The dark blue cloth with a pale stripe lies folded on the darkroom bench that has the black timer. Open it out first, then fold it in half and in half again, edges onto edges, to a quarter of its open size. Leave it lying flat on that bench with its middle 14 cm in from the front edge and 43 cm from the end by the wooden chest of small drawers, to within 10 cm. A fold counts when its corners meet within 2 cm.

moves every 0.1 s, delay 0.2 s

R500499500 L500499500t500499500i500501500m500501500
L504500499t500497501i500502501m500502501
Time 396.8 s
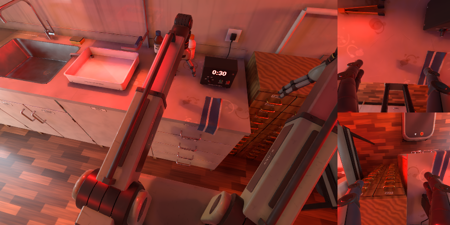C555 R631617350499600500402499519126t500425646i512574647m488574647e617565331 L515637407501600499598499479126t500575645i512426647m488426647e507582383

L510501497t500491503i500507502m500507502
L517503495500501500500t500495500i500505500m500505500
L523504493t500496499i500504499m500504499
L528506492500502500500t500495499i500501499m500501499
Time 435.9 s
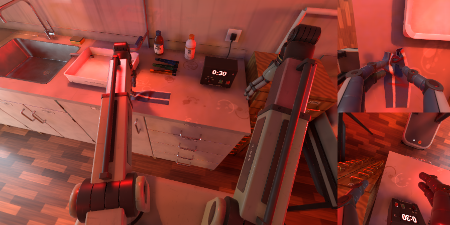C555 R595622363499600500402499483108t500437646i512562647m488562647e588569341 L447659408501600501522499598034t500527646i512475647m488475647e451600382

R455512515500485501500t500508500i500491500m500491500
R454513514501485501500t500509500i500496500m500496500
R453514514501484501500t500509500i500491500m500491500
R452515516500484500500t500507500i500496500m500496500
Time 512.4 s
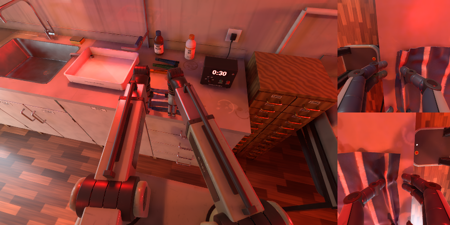C555 R505672377499600497480497402034t500473645i512525647m488525647e514611355 L470671382500600498529502596026t500522645i512479647m488479647e469610358

R502487501i500501500 L500484503
R502487501t500499500i500502500m500502500 L501486505t500505500i500496500m500496500
R503487501 L502488510i500496500m500496500
R504488501t500495500i500506500m500506500 L503489514t500506500i500494500m500494500
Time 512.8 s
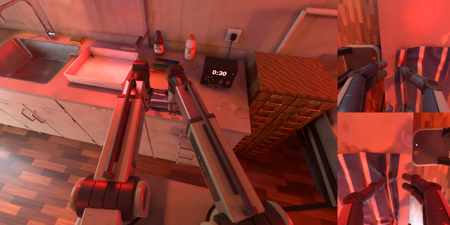C555 R506668377499600497480497402036t500472645i512526647m488526647e514608355 L469665383500600498529502596028t500523645i512478647m488478647e469606358

R505489503t500495500 L504491520t500505500i500495500m500494500
R507490506t500495500i500505500m500505500 L505493524t500505500i500494500m500494500
R510491508t500494500i500506500m500506500 L505495526t500505500i500494500m500494500
R513492509t500495500i500505500m500505500 L505496526500499500500t500505500i500494500m500495500
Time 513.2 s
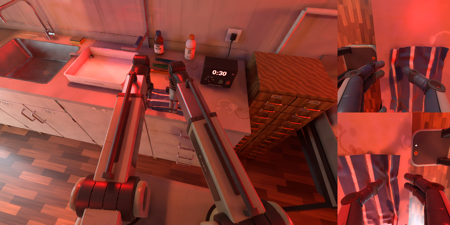C555 R507665378499600497480497402046t500468645i512531647m488531647e515604356 L470662389500600498529502596041t500530645i512472647m488472647e470603363

R514494509t500492500i500508500m500508500 L505498524t500506500i500495500m500495500
R513496509t500495500i500505500m500505500 L504499523500498500500t500506500i500495500m500495500
R511498508t500492500i500508500m500508500 L504500521t500505500i500495500m500495500
R511499508t500495500i500505500m500505500 L503500520501498500500t500505500i500494500m500494500
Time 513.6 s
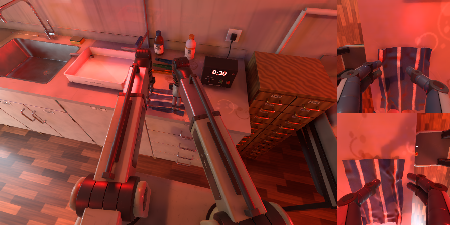C555 R511662381499600497480497402059t500461645i512538647m488538647e518602359 L472661398500600498528502596053t500536645i512466647m488466647e471602372

R510500507501500500500t500492500i500508500m500508500 L504501518
R509501507t500495500 L503501516t500504500i500496500m500496500
R507502506t500494500i500507500m500507500 L503502514m500497500
R507502506t500496500 L502502512501499500500
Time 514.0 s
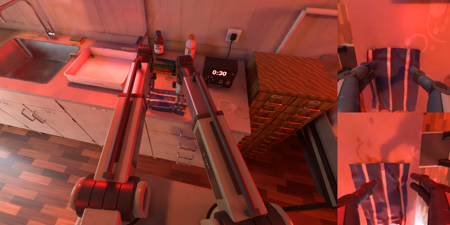C555 R515662384499600497480497402074t500454645i512545647m488545647e521602361 L473661405500600498526502597064t500541645i512460647m488460647e472602380

hold
L501500503
L500499501500500500500
L500499500
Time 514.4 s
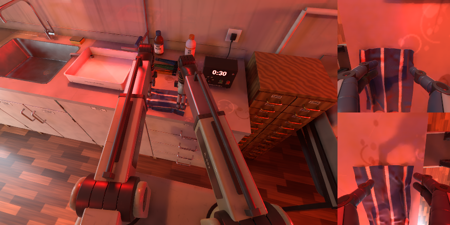C555 R517663386499600497480497402084t500449646i512550647m488550647e523603363 L474662408500600499525501597068t500543645i512458647m488458647e473603384

hold
R500500500
R500502499 L501502499
R501504499 L501504499
R501507499 L501507499
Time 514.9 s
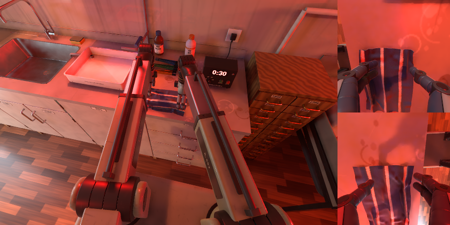C555 R517663386499600498480497402084t500449646i512550647m488550647e523603363 L474662409500600499525501597068t500543645i512458647m488458647e473603384

R501509499 L500509499
R501510499 L500510499501500500500
R501511499 L500511499
R501511499 L500511499
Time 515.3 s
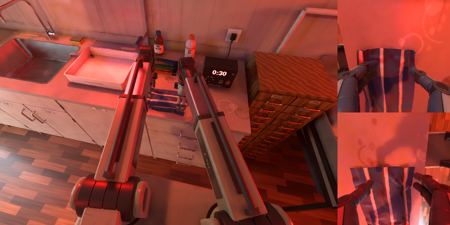C555 R517666385499600497480497402084t500449646i512550647m488550647e523605363 L474665408500600499525501597068t500543645i512458647m488458647e473605384

R501510499 L500510499501500500500
R501509499 L500508499
R501507499 L500507499
R501504499
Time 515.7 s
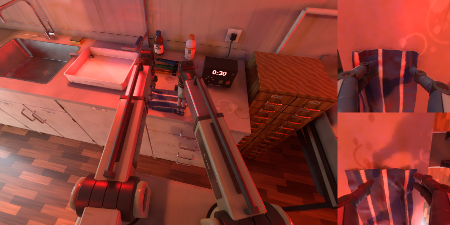C555 R517670385499600497480497402084t500449646i512550647m488550647e523608362 L474669408500600500525500597068t500543645i512458647m488458647e473608383

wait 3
R500500499
L501500500
R500501500 L501501500
R500501500
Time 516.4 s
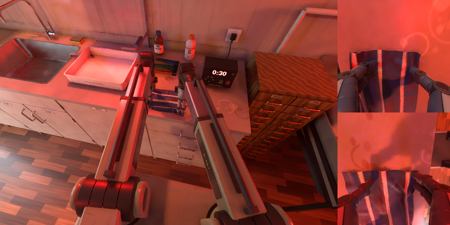C555 R518672385499600498480497402084t500449646i512550647m488550647e524610362 L474671408500600500525500597068t500543645i512458647m488458647e473610382

R501501500 L500501500
R501501499 L500501499
R501501499 L500501499
R500502500 L500501500
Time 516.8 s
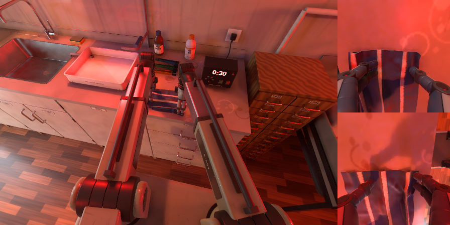C555 R518672385499600498480497402084t500449646i512550647m488550647e524610362 L474671408500600500525500597068t500543645i512458647m488458647e473610382

L500501500
R500501500 L500501500
R500501499 L500501500
R500501499 L500502500i500499500
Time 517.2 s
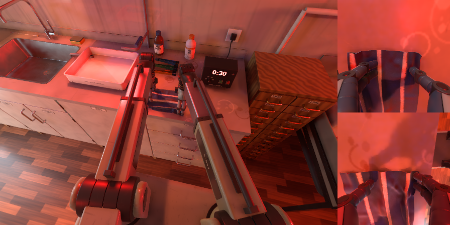C555 R518673385499600497480497402084t500449646i512550647m488550647e524611362 L474672408500600500525500597068t500543645i512458647m488458647e473611382

R500502500 L500501500
hold
R500501501t500498500i500502499m500502499 L501501501
Ri500503499m500503499 L501501503
R501501502t500495500i500505500m500505500 L501501504
